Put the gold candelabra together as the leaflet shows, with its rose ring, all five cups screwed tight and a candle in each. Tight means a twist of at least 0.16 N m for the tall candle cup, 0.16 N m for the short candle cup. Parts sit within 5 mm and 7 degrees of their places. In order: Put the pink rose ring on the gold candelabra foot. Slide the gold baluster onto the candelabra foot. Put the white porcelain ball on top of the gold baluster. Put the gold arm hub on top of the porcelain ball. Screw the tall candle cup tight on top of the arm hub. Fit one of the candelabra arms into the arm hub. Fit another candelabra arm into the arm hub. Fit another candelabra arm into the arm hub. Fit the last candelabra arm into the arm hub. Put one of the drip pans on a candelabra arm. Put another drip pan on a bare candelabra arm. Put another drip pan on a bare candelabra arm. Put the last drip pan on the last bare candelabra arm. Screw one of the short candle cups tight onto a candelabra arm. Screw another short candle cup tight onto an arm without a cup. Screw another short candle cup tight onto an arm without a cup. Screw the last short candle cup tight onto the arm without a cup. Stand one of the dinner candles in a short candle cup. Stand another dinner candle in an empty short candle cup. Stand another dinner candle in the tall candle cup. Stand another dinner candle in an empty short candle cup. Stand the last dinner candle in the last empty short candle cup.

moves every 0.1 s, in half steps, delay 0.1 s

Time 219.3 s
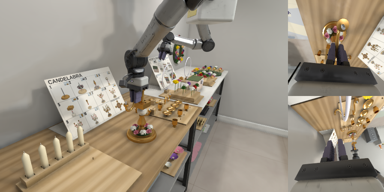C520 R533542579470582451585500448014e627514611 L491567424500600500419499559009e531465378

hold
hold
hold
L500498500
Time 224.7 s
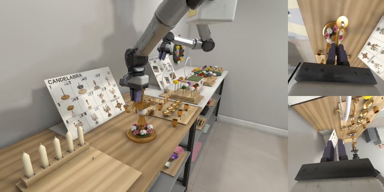C520 R533542579470582451585500448014e627514611 L492566424500600500419500559009e531465378

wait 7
L500502500
L500504500500500500500
L500506500
L500508500498500502500
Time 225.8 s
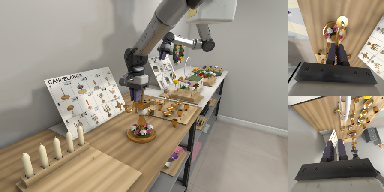C520 R533542579470582451585500448014e627514611 L492566424500600500420500559009e531465378

L500510500
L500510500
L500512500
L502514498498500502500
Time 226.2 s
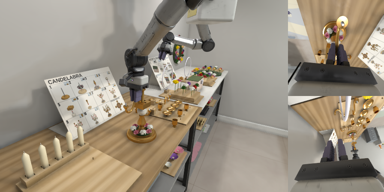C520 R533542578470582451585500448014e627514611 L491566424500600500420500559009e531465378

L500518498
L500520498
L502522498498500502500
L502522500
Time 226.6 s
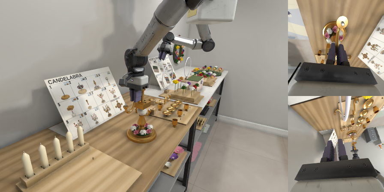C520 R533542578470582451585500448014e627514611 L491566424500600500420500560009e531465378

L502522500498500502500
hold
hold
hold
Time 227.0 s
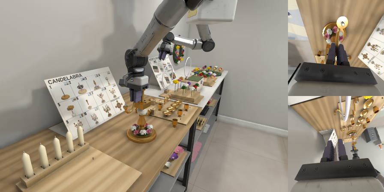C520 R533542578470582451585500448014e627514611 L491567424499600499420500560009e531466378

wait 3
L502516500
L502514500
L502510500
L502506500502500498500
L502502500
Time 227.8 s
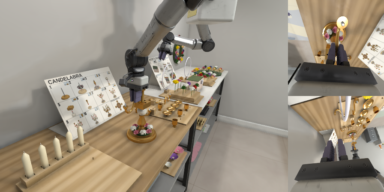C520 R533542578470582451585500448014e627514611 L491567424499600499420500560009e531466378

L502498500
L502496500
L502492500502500498500
hold
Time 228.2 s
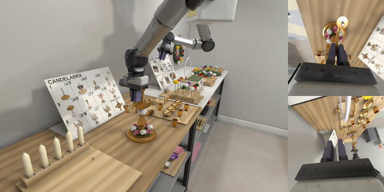C520 R533542579470582451585500448014e627514611 L491567424499600499420500560009e531465378

hold
hold
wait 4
L500500500
L500504500
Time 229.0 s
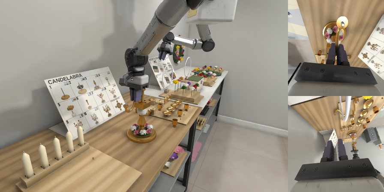C520 R533542579470582451585500448014e627514611 L491566424499600500420500560009e531465378

hold
L502506500
hold
L502506500
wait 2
L500500500
hold
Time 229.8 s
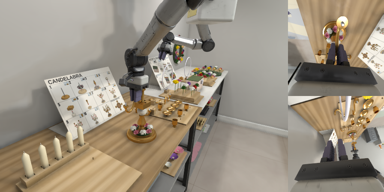C520 R533542579470582451585500448014e627514611 L491566424500600500420500560009e531465378

hold
hold
L500500500500500500519
hold
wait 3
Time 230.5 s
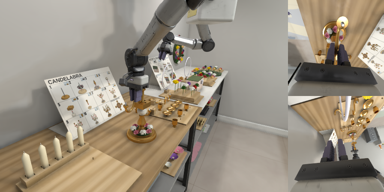C520 R533542579470582451585500448014e627514611 L491566424500600500420500560021e531465378

hold
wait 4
L500494500
L500484500
L500460500
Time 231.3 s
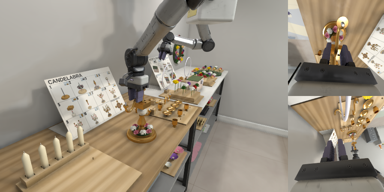C520 R533542579470582451585500448014e627514611 L491565424500600500420500560028e532464377

L500438498
L502420502
L508416515
L519432539500498498500
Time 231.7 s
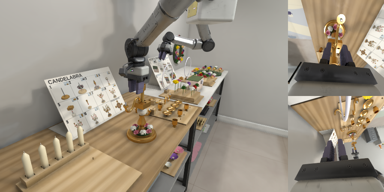C520 R533542579470582451585500448014e627514611 L492552424499600500420500560028e536458373

L531456561
L541478581500498498500
L546492588500496500500e462514523
L546498588
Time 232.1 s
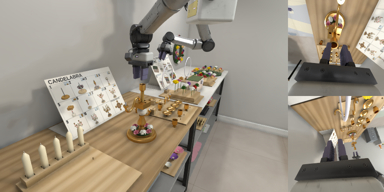C520 R533542579470582451585500448014e627514611 L498544437500600500419500559028e533459376

L542498585
L542502583500498500500
L544508585
L542518587502496498500
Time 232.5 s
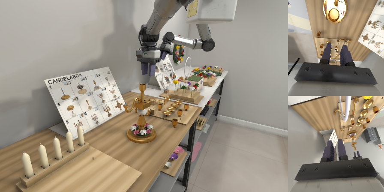C520 R533542579470582451585500448014e627513611 L507544455500600500418500557028e523466383

L538526586
L536532582500496500500e449556569
L536534582
L534536582500498500500
